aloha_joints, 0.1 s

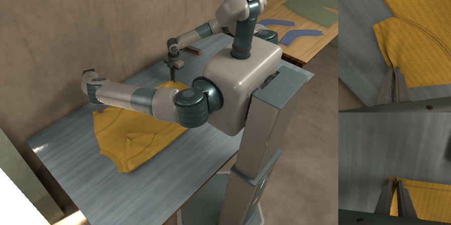R joints 72 40 -101 87 -104 68 -37, 623 -272 15, 0 0 -100, -100 3 0, 12. L joints 77 17 -111 45 99 -64 -93, 766 217 14, 1 0 -100, -85 52 0, 4. Torso joints 805. Base. Camera -322 748 1185, 48 -49 -73, -74 -68 -3
[1.352, 0.292, -1.939, 0.784, 1.725, -1.111, -1.624, 0.03, 1.264, 0.703, -1.756, 1.526, -1.810, 1.180, -0.645, 0.10, 0.805, 0.000, 0.000, 0.000]

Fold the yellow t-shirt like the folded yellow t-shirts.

[1.346, 0.287, -1.938, 0.773, 1.727, -1.110, -1.631, 0.02, 1.258, 0.704, -1.758, 1.525, -1.813, 1.175, -0.645, 0.07, 0.804, 0.000, 0.000, 0.000]
